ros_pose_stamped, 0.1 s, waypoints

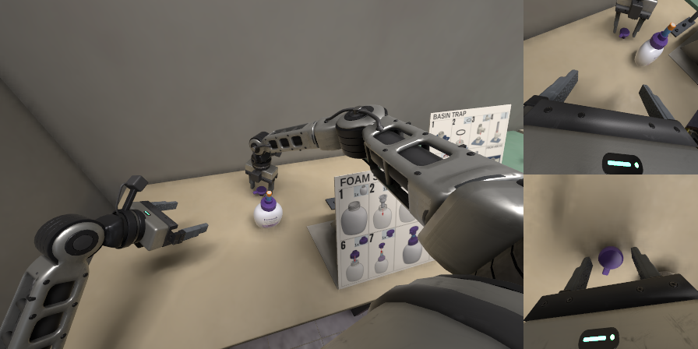R 553 -235 28, 0 0 -100, -83 -56 0, 70. L 439 28 150, 40 -65 -64, -86 -51 -1, 110. Base. Head -25 41. Camera 117 -35 525, 68 -32 -66, -42 -91 0
right_pose: {position: {x: 0.5534, y: -0.2354, z: 0.0275}, orientation: {x: -0.883, y: 0.470, z: 0.000, w: 0.001}}
right_gripper: {position: 0.0702}
left_pose: {position: {x: 0.4395, y: 0.0277, z: 0.1501}, orientation: {x: 0.786, y: -0.450, z: 0.371, w: 0.203}}
left_gripper: {position: 0.1100}
base: {forward: 0.0000, left: 0.0000, turn_left: 0.000}
head: {pan: -0.433, tilt: 0.718}

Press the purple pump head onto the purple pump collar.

right_pose: {position: {x: 0.5531, y: -0.2356, z: 0.0260}, orientation: {x: -0.881, y: 0.473, z: -0.001, w: -0.006}}
left_pose: {position: {x: 0.4393, y: 0.0270, z: 0.1500}, orientation: {x: 0.785, y: -0.451, z: 0.372, w: 0.206}}
base: {forward: -0.0006, left: 0.0001, turn_left: 0.000}
head: {pan: -0.427, tilt: 0.718}
